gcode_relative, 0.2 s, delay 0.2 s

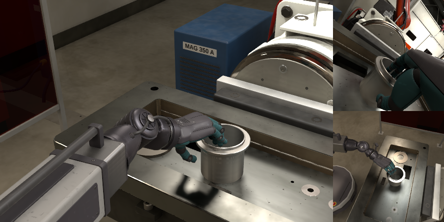R 755 89 84, 41 -10 -90, 88 -22 43, 51, tips 15 16 122, 21 84 123, 4 79 123, -12 79 119, -27 84 106. Camera 14 -394 704, 68 53 -51, 60 -80 -4

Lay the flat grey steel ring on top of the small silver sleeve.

G91 G1 X2.2 Y6.4 Z24.8 A0.0 B0.0 C-0.3 S48.4
M100 (index) 0.0 -1.7 0.0
M100 (little) 0.0 -1.0 -0.1
